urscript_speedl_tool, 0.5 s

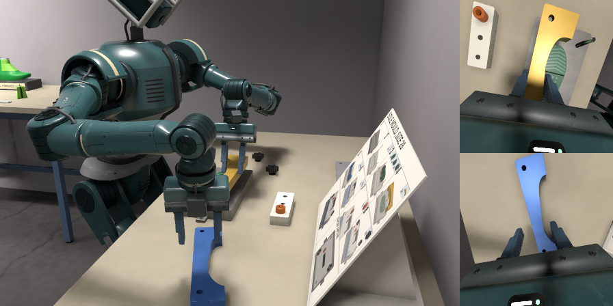R -63 399 686, -1 98 17, 100 0 4, 55. L 0 400 1030, -8 94 -33, -97 0 22, 32. Base. Camera 484, -1 33 95, 100 2 0

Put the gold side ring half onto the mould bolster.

speedl(in_tool([0.000, 0.000, 0.000, 0.00, 0.00, 0.00]), a=5) # right
rq_move(129) # right
speedl(in_tool([-0.001, -0.006, 0.001, 0.01, -0.06, -0.01]), a=5) # left
rq_move(255) # left
set_base([0.000, 0.000, 0.000])
